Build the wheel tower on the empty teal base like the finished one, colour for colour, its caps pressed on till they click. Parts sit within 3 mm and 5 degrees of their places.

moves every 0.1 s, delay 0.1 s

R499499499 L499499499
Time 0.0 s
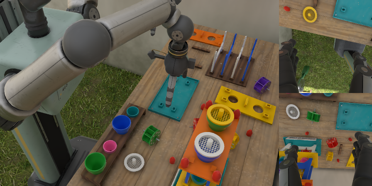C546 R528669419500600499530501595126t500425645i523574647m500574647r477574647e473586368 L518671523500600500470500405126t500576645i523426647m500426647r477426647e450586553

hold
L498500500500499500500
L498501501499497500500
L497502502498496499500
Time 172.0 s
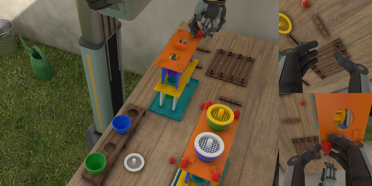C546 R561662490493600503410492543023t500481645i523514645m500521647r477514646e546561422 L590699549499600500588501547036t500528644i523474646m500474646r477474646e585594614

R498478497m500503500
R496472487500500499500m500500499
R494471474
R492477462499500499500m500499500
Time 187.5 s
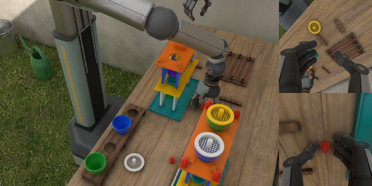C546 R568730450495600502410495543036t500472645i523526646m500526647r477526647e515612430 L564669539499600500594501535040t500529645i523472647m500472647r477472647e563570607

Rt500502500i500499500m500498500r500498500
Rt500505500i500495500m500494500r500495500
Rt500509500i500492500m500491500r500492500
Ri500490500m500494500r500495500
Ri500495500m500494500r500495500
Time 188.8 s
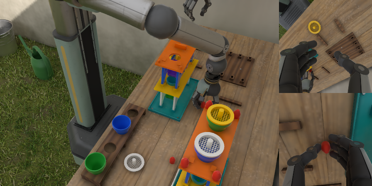C546 R568726450495600502410495543018t500482645i523516646m500518647r477516646e514609428 L564669539499600500594501535040t500529645i523472647m500472647r477472647e564570606

R498452499r500499500
R499447500t500504499i500499500m500495498
R499444500t500505499
R498445500t500505498m500494498r500499500e496464496
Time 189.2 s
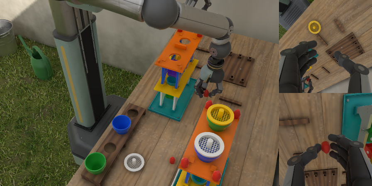C546 R568705450496600502410495543018t500482645i523515646m500518647r477515646e513595421 L564669539499600500594501535040t500529645i523472647m500472647r477472647e564570607

R498445500t500506498i500498499r500498500
R499446500t500506498m500493498
R499444499
R498445499t500506498i500499500m500492498r500499500
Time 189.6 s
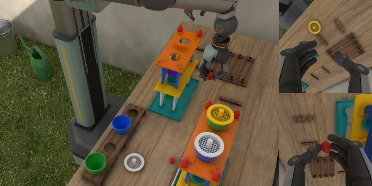C546 R568681450496600502410495543017t500483644i523513645m500518647r477514646e510580418 L564669539499600500594501535040t500529645i523472647m500472647r477472647e563570607

R498444499500500501500i500499500m500491497e494461508
R496447499e490455510
R479462494e481463496
R460479488e470477477
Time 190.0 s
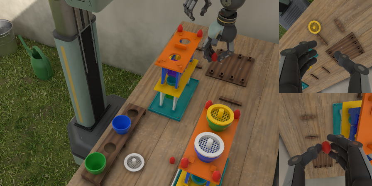C546 R567658450495600502410495543017t500484644i523512645m500518647r477513646e505563420 L564669539499600500594501535040t500529645i523472647m500472647r477472647e564569606

R449490483
R448497482500500500500
R453501485
R461504489
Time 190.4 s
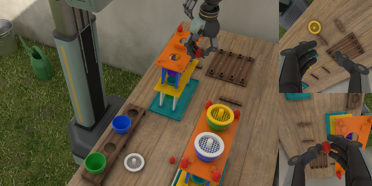C546 R548652443496600502410495543017t500484644i523512645m500518647r477513646e491556407 L564669539499600500594501535040t500529645i523472647m500472647r477472647e564570606

R475509493
R485514496
R493510498
hold
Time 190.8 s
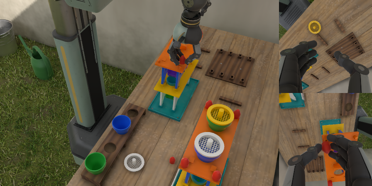C546 R536656440496600502410495543017t500484644i523512645m500518647r477513646e482558399 L564669539499600500594501535040t500529645i523472647m500472647r477472647e563570607

hold
hold
R499501501500500502500
R500503501500500505500
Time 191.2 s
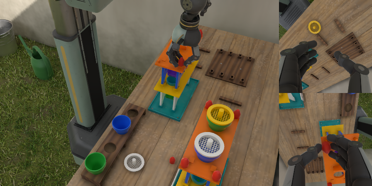C546 R536657440495600502410495543017t500484644i523512645m500518647r477513646e482558399 L564669539499600500594501535040t500529645i523472647m500472647r477472647e564570606

R501505501501500506500
R501505501
R499504500500500501500
R498503500
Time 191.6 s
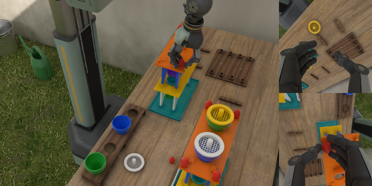C546 R536659440488599503410488543017t500484644i523512645m500518647r477513646e486560401 L564669539499600500594501535040t500529645i523472647m500472647r477472647e564570606

R498504500
R498504500
R499504500
R499504500
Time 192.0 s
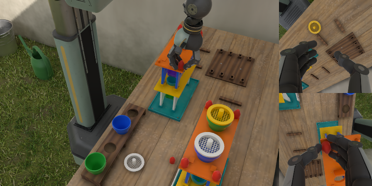C546 R536661440488599502410489543017t500484644i523512645m500518647r477513646e487561401 L564669539499600500594501535040t500529645i523472647m500472647r477472647e564570606

R499503500
hold
hold
Rt500503499m500494499
Rt500501500m500499500
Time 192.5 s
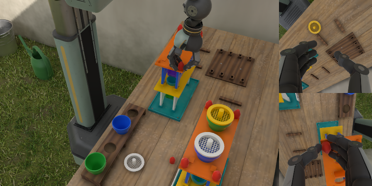C546 R536662440488599502410488543018t500484644i523512645m500519647r477513646e487561401 L564669539499600500594501535040t500529645i523472647m500472647r477472647e564570606

Rt500499500i500501500m500501500r500501500
hold
Rt500498500i500502500m500501500r500502500
Ri500502500r500502500
Rt500495500i500505500m500504500r500505500
R499498500t500492501i500509501m500506500r500510501
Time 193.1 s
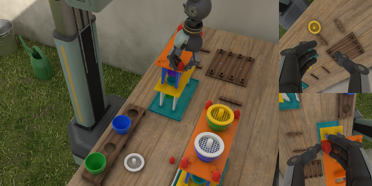C546 R536662440488599502410488543021t500482644i523514645m500520647r477514646e487561401 L564669539499600500594501535040t500529645i523472647m500472647r477472647e564570606

R499489500t500493500i500509501m500505499
R498479500t500495500i500507501m500502499e495487503
R498475500r500503500e494485504
R498478500e496488504
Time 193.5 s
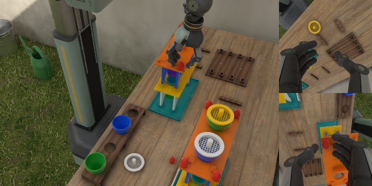C546 R536656440489599502410489543033t500474645i523523646m500525646r477523646e486559401 L564669539499600500594501535040t500529645i523472647m500472647r477472647e564570606

R498487500r500501500
hold
hold
hold
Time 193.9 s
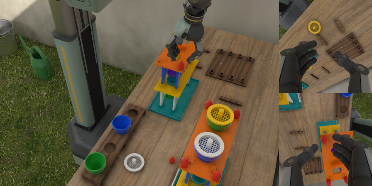C546 R536652440488599502411489543034t500474645i523524646m500525646r477524646e484555402 L564669539499600500594501535040t500529645i523472647m500472647r477472647e564570606

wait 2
Rt500497501i500505501m500502501r500505501
Rt500485505i500519504m500514504r500519504
Rt500472505i500547500m500531504r500547500
Rt500461501i500560490m500541500r500559490
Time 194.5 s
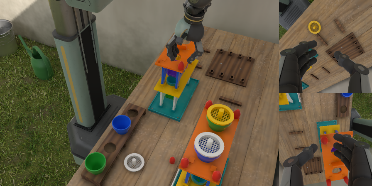C546 R536652440488599502411489543037t500472645i523527647m500526647r477527647e484555402 L564669539499600500594501535040t500529645i523472647m500472647r477472647e564570606

Rt500465497i500552483m500535496r500551483
Ri500533482r500533482
Rt500486496i500518487r500517489
Rt500492497i500509493r500510493
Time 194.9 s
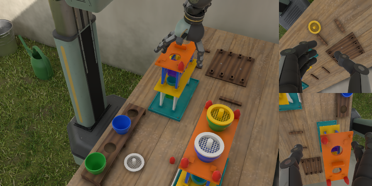C546 R536652440488599502411489543122t500432648i523594636m500571648r477593636e484555402 L564669539499600500594501535040t500529645i523472647m500472647r477472647e564570606

Rt500496498
R498502495500503499500t500501499m500497500
R496506485501508499500t500506500m500493500
R493511473502513498500t500509500m500490500
